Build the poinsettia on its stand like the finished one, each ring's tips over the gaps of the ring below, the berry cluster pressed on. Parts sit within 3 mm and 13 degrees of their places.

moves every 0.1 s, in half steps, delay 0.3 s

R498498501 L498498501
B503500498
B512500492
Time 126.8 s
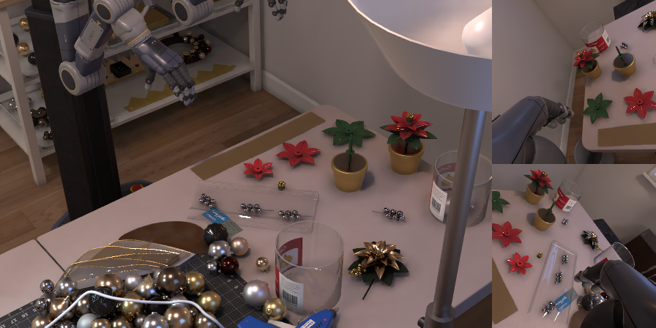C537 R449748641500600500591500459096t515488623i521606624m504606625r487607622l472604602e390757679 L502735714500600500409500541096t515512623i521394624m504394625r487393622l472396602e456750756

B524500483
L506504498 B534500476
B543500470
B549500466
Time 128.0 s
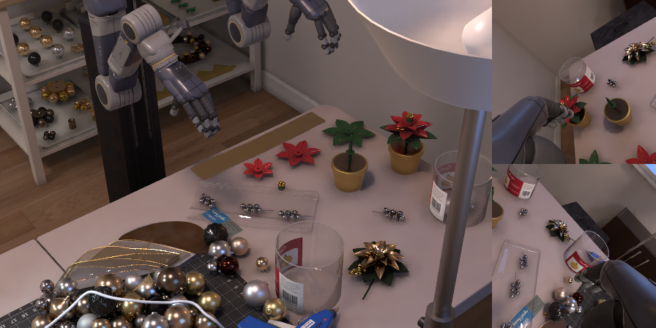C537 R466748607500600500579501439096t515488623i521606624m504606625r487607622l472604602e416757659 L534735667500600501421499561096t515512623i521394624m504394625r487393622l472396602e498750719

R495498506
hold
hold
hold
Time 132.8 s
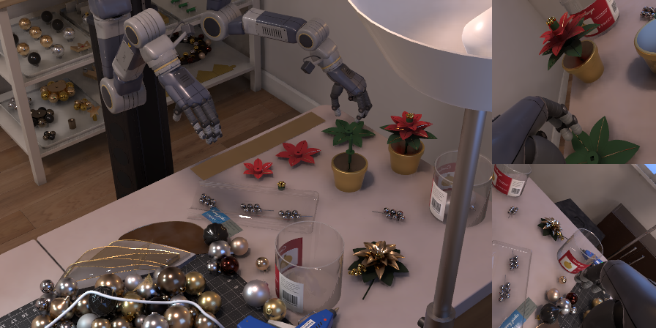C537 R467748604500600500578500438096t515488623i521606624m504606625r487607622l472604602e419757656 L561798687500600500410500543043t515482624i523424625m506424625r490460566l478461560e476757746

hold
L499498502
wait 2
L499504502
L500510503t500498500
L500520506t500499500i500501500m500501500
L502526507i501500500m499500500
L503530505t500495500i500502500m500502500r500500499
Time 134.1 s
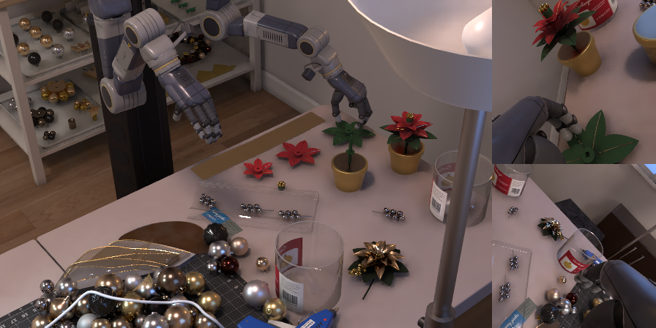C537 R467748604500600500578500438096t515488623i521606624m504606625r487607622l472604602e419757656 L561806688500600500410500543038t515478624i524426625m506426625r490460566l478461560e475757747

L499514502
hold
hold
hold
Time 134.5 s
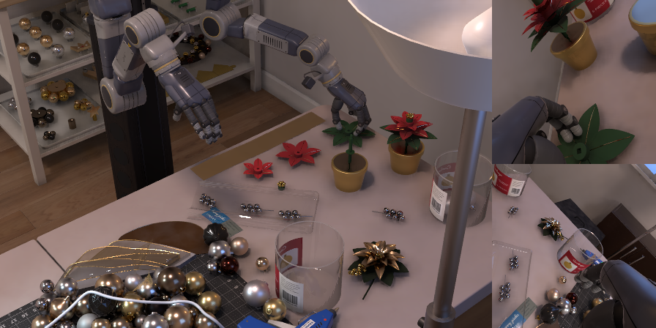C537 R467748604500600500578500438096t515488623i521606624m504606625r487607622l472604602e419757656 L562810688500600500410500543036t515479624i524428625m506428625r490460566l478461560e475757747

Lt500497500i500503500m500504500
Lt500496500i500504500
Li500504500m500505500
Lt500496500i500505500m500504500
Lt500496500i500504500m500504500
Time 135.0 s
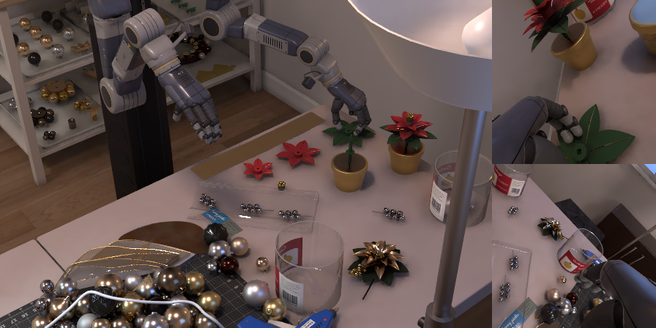C537 R467748604500600500578500438096t515488623i521606624m504606625r487607622l472604602e419757656 L562810688500600500410500543033t515478624i524430625m506431625r490460566l478461560e475757747

Li500504500m500505500
Lt500496500i500505500m500505500
Lt500496500m500505500
L496500502t500496500i500505500m501500500
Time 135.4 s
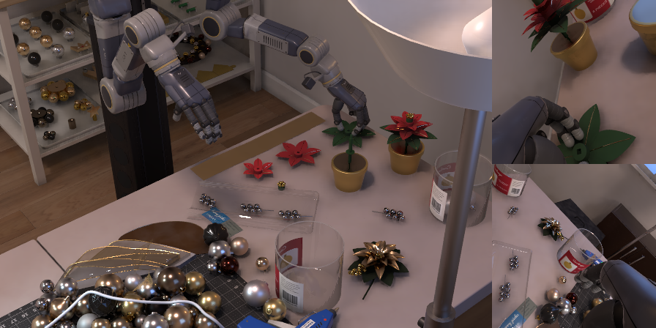C537 R467748604500600500578500438096t515488623i521606624m504606625r487607622l472604602e419757656 L562810688500600500410500543023t515474624i524435625m506436625r490460566l478461560e475757747

L496496502t500496500i500505500m500499500
Lt500501500i500505500
Lt500496499i499502499m499504499r500500499
Lt501492497i499502498m500505498r500500497l501500497
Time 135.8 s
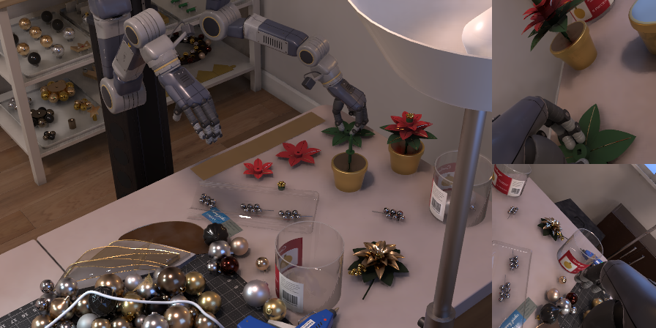C537 R467748604500600500578500438096t515488623i521606624m504606625r487607622l472604602e419757656 L561810688500600500410500543017t515471624i524439626m507438625r490460566l478461560e475757747

Lt501493498i500500499m500504499
Lt501494499i500501500m500504499r500500497
Lr500500497l501500498
Li500502500r500500497l500500498
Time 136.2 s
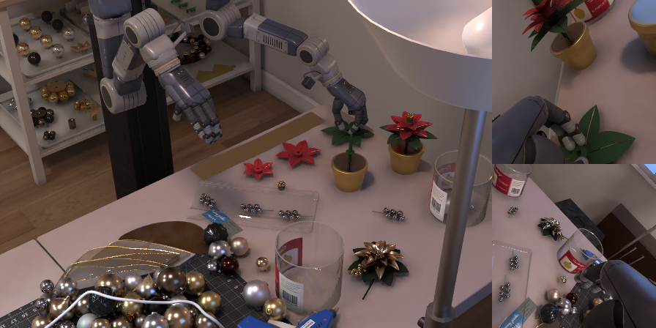C537 R467748604500600500578500438096t515488623i521606624m504606625r487607622l472604602e419757656 L561810688500600500410500543011t515467623i523442624m506440625r490460564l479461557e475757747

Lt500496499r500500497l500499498
L499500502
Lt499500500i500497500m500500499r500499500l501500500
L499498502t499503501i500495501m500497500r500499503l500500502
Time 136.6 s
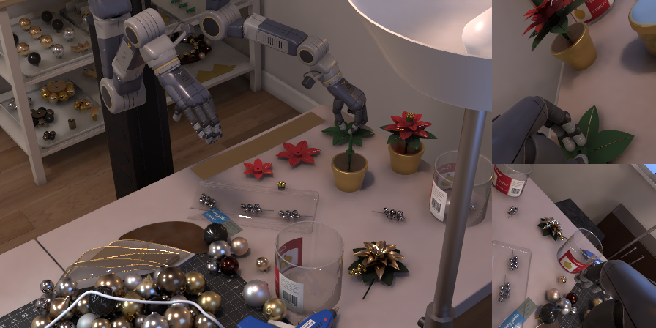C537 R467748604500600500578500438096t515488623i521606624m504606625r487607622l472604602e419757656 L561810688500600500410500543009t516466623i524443625m506440625r490460561l479460555e475757747

L499496502t499515502i500484501m500486501r500501504
L500492500t500508501i500494500m500494501l500500502
L500488500500502500500t500513500i500490500m500490500r500500502l500500502
L503486500498506499500t500502500i500499500m500499500r500500502
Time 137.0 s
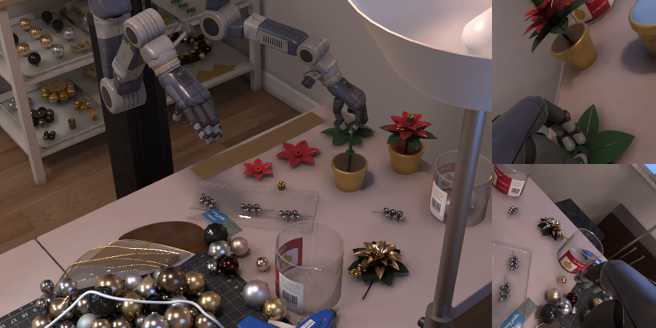C537 R467748604500600500578500438096t515488623i521606624m504606625r487607622l472604602e419757656 L561809688500600500410500543018t515469624i524436626m506436625r490460563l478460556e475757747

L503490500498512499500t500509500i500490500m500491500l500500502
L502492501500516500500t500515500i500484500m500485500r500500501
L502494501500518500500t500522500i500477500m500477500
L502498501500518500500t500524500i500475500m500475500l501501501
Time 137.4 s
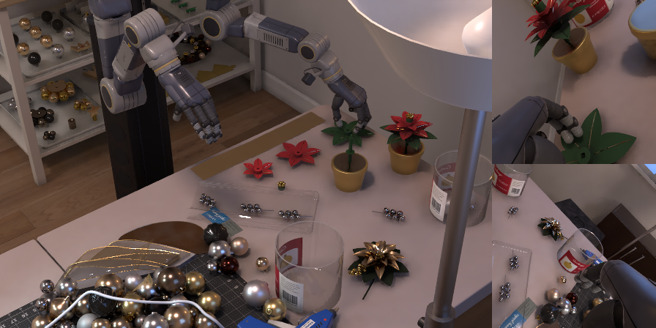C537 R467748604500600500578500438096t515488623i521606624m504606625r487607622l472604602e419757656 L562807688500600500412500548036t515479624i524428626m506428626r490460565l478460558e475757747

L502502501500516500500t500520498m500480499
L500504503500512500500
L499506502i500496499
L499508502
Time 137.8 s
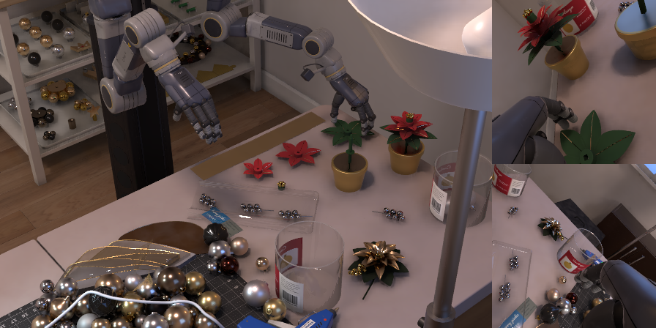C537 R467748604500600500578500438096t515488623i521606624m504606625r487607622l472604602e419757656 L562807688500600500419500559094t515508624i524398625m506398626r490460566l479461560e476757745

L497510500
L497512500
L497512500
L499510502
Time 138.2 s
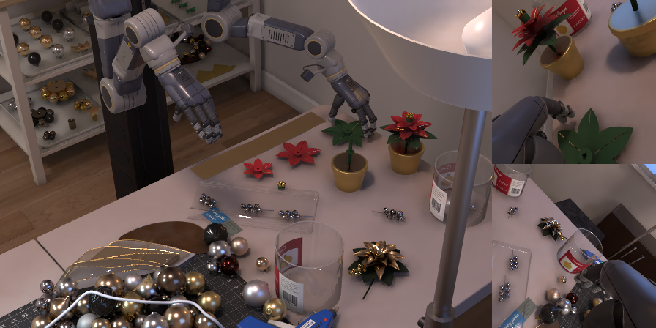C537 R467748604500600500578500438096t515488623i521606624m504606625r487607622l472604602e419757656 L562809688500600500421500561096t515512623i524395624m506394625r490460566l479461560e476757745

L499506502
L499504502
hold
hold
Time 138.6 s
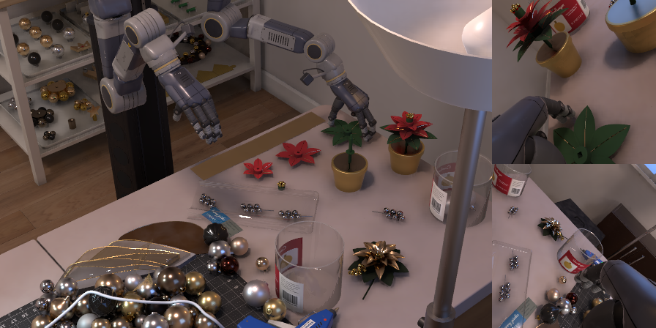C537 R467748604500600500578500438096t515488623i521606624m504606625r487607622l472604602e419757656 L562811688500600500421500561096t515512623i524395624m506394625r490460566l479461560e476757745

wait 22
L499502502498500499500
L499504502498500496500t500498501i500502501m500502501
L499504502498500496500
Lm500502500
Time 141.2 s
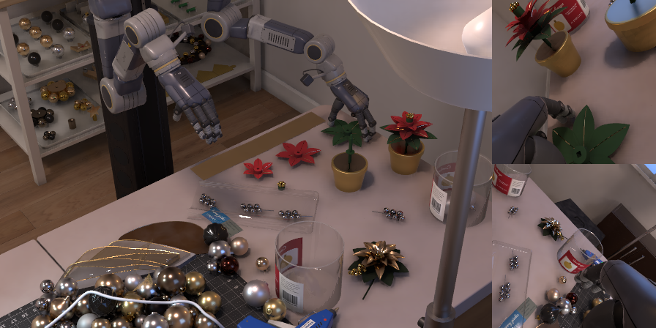C537 R467748604500600500578500438096t515488623i521606624m504606625r487607622l472604602e419757656 L562811688500600500421500561096t515512623i524395624m506394625r490460566l479461560e476757746

L499498502
Lt500497501i500504501m500503500
Lt500496501i500504500m500505500
Lt500495500i500504500m500505500
Lt500496500i500503499m500505500
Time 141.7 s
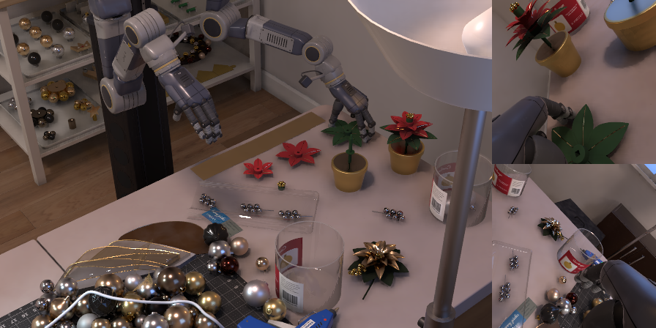C537 R467748604500600500578500438096t515488623i521606624m504606625r487607622l472604602e419757656 L562812688502600499421502561096t515509624i524398625m506397625r490460566l479461560e475757746

Lt500499500i500501500m500501500
Lt500494502i500502501m500503501l500500499
Lt500487503i500505502m500505501r500500498l500500498
Lt500484502i500507501m500508500r500500497l501500497
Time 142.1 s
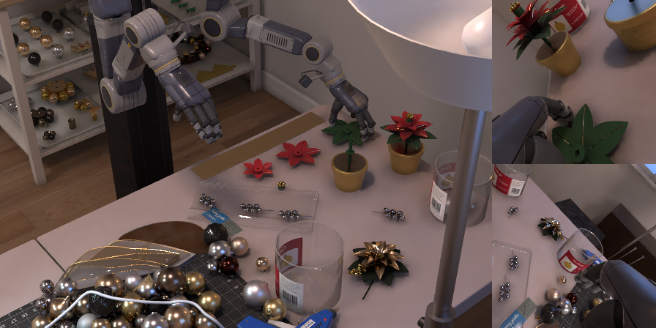C537 R467748604500600500578500438096t515488623i521606624m504606625r487607622l472604602e419757656 L562812688502600499421502561091t515507624i524402625m506401625r490460566l479461560e475757746

Lt500486502i500507501r500500497
Li500507501m499508500r500500497l501500497
L499496502t500487502r500500497
L499490502t500486502r500500497l500500498
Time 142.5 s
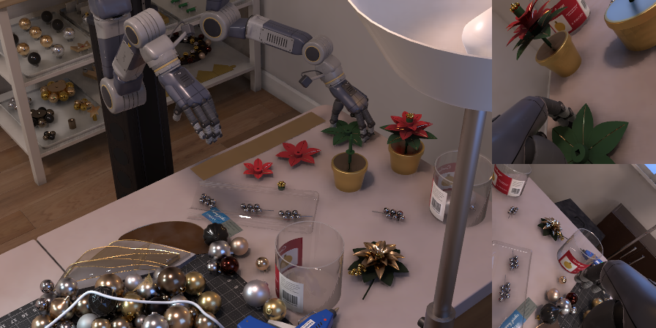C537 R467748604500600500578500438096t515488623i521606624m504606625r487607622l472604602e419757656 L562812688502600499421502561087t515504625i523403626m507401625r490460563l479461557e475757746

L499486502r500500497l500500498
L499482502
L500476500r500499498l500499498
L500474500
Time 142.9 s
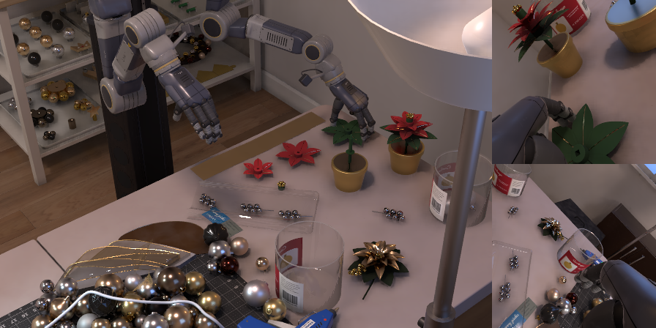C537 R467748604500600500578500438096t515488623i521606624m504606625r487607622l472604602e419757656 L562810688502600499421502561087t515504625i523403626m507402625r491461560l479461554e475757746

L499472502
L499474502r499499499l500499499
L499484502
hold
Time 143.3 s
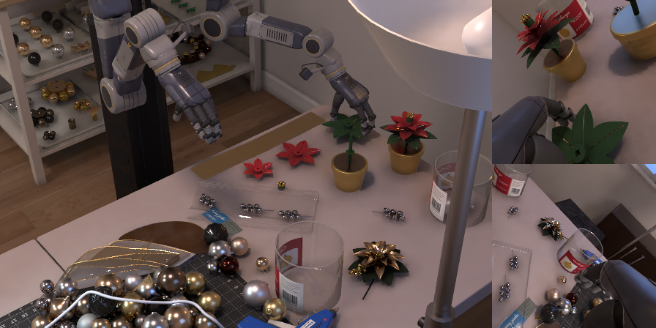C537 R467748604500600500578500438096t515488623i521606624m504606625r487607622l472604602e419757656 L562805688502600499421502561087t515504625i523403626m507402625r491460558l479460552e475757746

Lr500499499l500499499
hold
L498498499
L497492500500502500500r500498499
L494484500
L493472499500504500500
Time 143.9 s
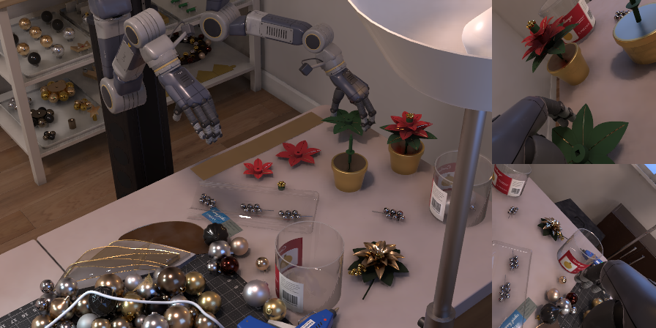C537 R467748604500600500578500438096t515488623i521606624m504606625r487607622l472604602e419757656 L562803688502600499421502561087t515504625i523403626m507402625r490459556l478458551e475757746

L488462495500506500500
L487450491500508500500
L485446487499508502500
L486444480499508502500
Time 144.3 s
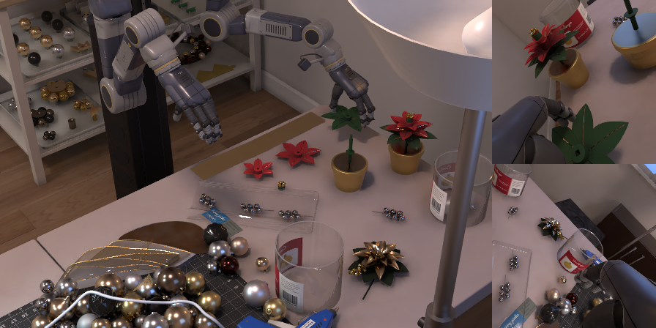C537 R467748604500600500578500438096t515488623i521606624m504606625r487607622l472604602e419757656 L561797688502600499423502563087t515504625i523403626m507402625r490457556l478458551e475757746

L484446476500510500500
L485450468500512500500
L486454461500512500500
L486458456500510500500
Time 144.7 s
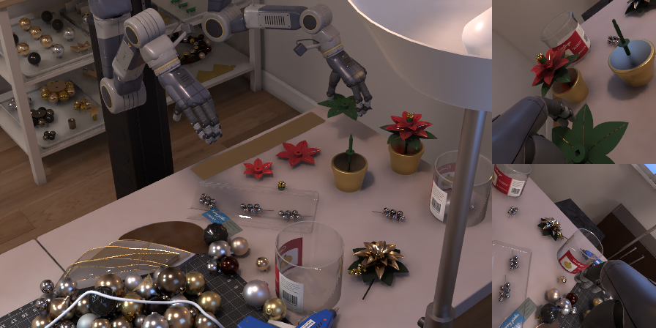C537 R467748604500600500578500438096t515488623i521606624m504606625r487607622l472604602e419757656 L558785683502600498427502568087t515504625i523403626m507402625r490457556l478458551e478757745

L485462450500510500500
L485468447500510500500
L487474446500508500500
L488478450500508500500
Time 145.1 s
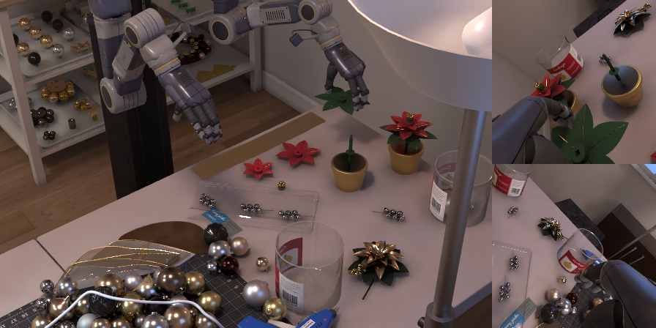C537 R467748604500600500578500438096t515488623i521606624m504606625r487607622l472604602e419757656 L555776673502600498433502574087t515504625i523403626m507402625r490457556l478458551e484757740

L489484458500506500500
L491490471499504502500
L495492482
L497496492498502499500
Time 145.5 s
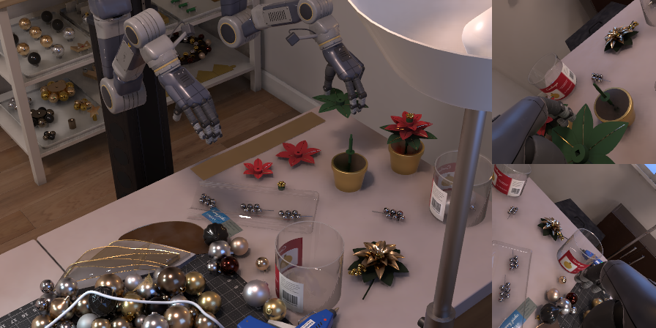C537 R467748604500600500578500438096t515488623i521606624m504606625r487607622l472604602e419757656 L552772662502600499437502578087t515504625i523403626m507402625r490457556l478458551e489757734

hold
hold
hold
L501500496
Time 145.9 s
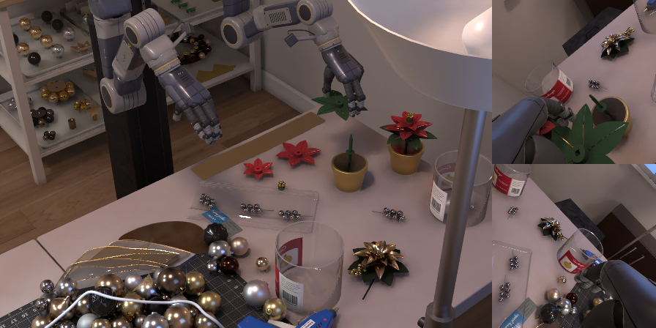C537 R467748604500600500578500438096t515488623i521606624m504606625r487607622l472604602e419757656 L552771659502600498439503579087t515504625i523403626m507402625r490457556l478458551e490756733

L504500490
L504498480
L504498471
L505500464
L509500460
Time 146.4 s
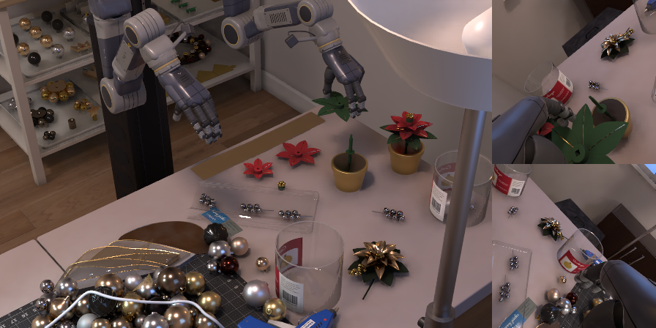C537 R467748604500600500578500438096t515488623i521606624m504606625r487607622l472604602e419757656 L552771658502600498439503579087t515504625i523403626m507402625r490457556l478458551e492756731

L510500455
L508500454
L507500456500502500500
L507502458t500487502i502506501m498508500
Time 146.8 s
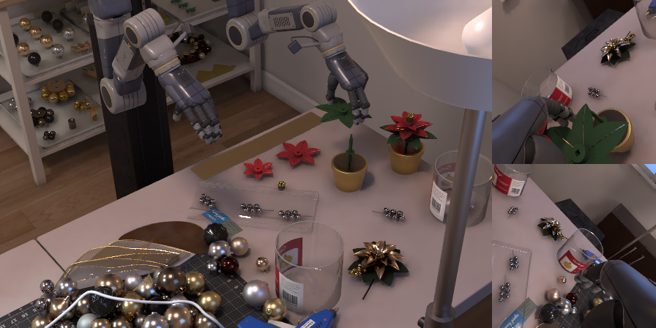C537 R467748604500600500578500438096t515488623i521606624m504606625r487607622l472604602e419757656 L554771649502600498439502579087t515504625i523403626m507402625r490457556l478458551e496754725

L508504464
L506506468
L504504477
L502502489
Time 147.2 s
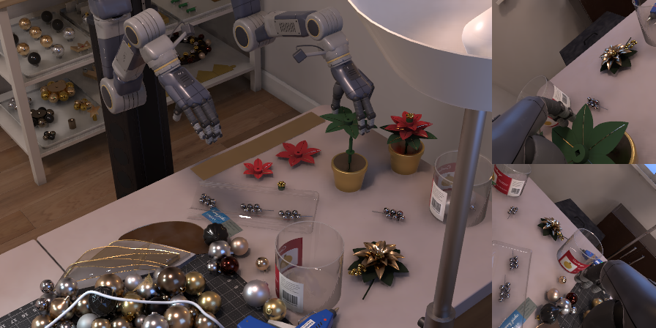C537 R467748604500600500578500438096t515488623i521606624m504606625r487607622l472604602e419757656 L556772639501600499439502580087t515504625i524403626m506402625r490457556l478458551e500752719

L501500496
hold
hold
L499500502
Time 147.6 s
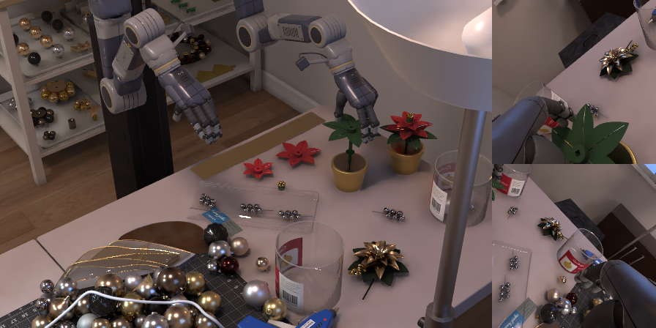C537 R467748604500600500578500438096t515488623i521606624m504606625r487607622l472604602e419757656 L557773634501600498439502580087t515505625i524403626m506402625r490457556l478458551e502750717

L497502500
hold
L497502503
L499504504
L500506503
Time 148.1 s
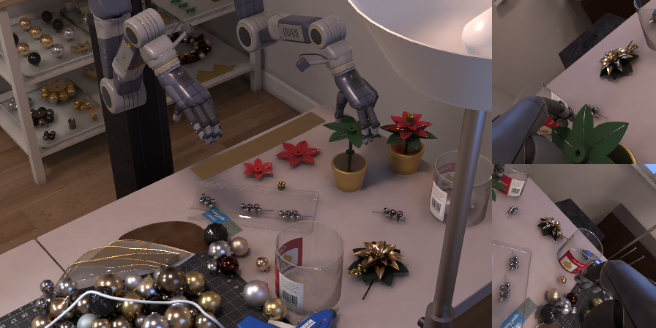C537 R467748604500600500578500438096t515488623i521606624m504606625r487607622l472604602e419757656 L557774634501600498439502580087t515505625i524403626m506402625r490457556l478458551e501751717

L499506502
L499504502
L499504502
hold
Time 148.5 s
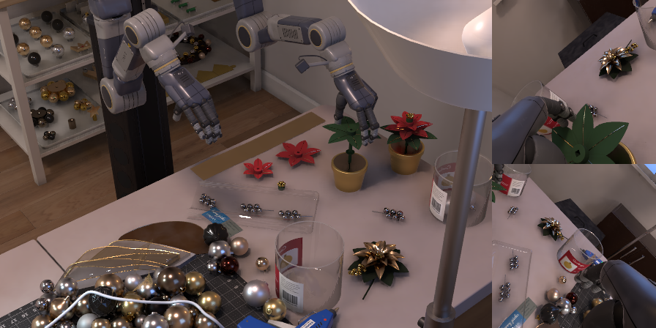C537 R467748604500600500578500438096t515488623i521606624m504606625r487607622l472604602e419757656 L557775634501600498439502580087t515505625i524403626m506402625r490457556l478458551e501751718

hold
hold
L499502502
L499504502
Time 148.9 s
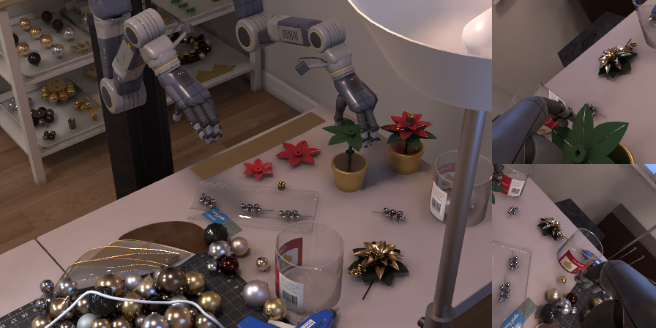C537 R467748604500600500578500438096t515488623i521606624m504606625r487607622l472604602e419757656 L557776634501600498439502580087t515505625i524403626m506402625r490457556l478458551e501751718

L499504502
L499504502
L499506502
L499506502
hold
